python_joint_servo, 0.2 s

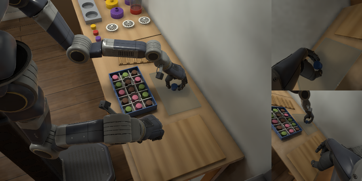R joints 2 1 27 122 28 -98 -42, 378 -261 162, 0 0 -100, 92 39 0, 18, tips 15 24 124, 15 70 125, 6 43 74, -10 40 66, -21 39 60. L joints -20 35 1 52 -1 -50 0, 614 6 25, 0 0 -100, -94 33 0, 31, tips 15 -24 124, 24 -69 126, 6 -71 126, -10 -40 66, -22 -39 59. Torso joints 727. Base. Camera 249 -578 852, 18 59 -79, 96 -29 0
right.servo_j([0.030, 0.026, 0.479, 2.138, 0.492, -1.713, -0.730])
right.gripper.move(0.018)
right.move_thumb(0.015, 0.024, 0.124)
right.move_index(0.015, 0.070, 0.125)
right.move_middle(0.006, 0.043, 0.074)
right.move_ring(-0.010, 0.040, 0.066)
right.move_little(-0.021, 0.039, 0.060)
left.servo_j([-0.349, 0.608, 0.017, 0.909, -0.010, -0.869, 0.002])
left.gripper.move(0.031)
left.move_thumb(0.015, -0.024, 0.124)
left.move_index(0.024, -0.069, 0.126)
left.move_middle(0.006, -0.071, 0.126)
left.move_ring(-0.010, -0.040, 0.066)
left.move_little(-0.022, -0.039, 0.059)
torso.move(0.727)
base.move(0.000, 0.000, 0.000)

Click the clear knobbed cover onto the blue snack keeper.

left.servo_j([-0.349, 0.608, 0.018, 0.907, -0.010, -0.870, 0.002])
left.gripper.move(0.023)
left.move_thumb(0.015, -0.028, 0.124)
left.move_index(0.024, -0.064, 0.126)
left.move_middle(0.006, -0.065, 0.126)
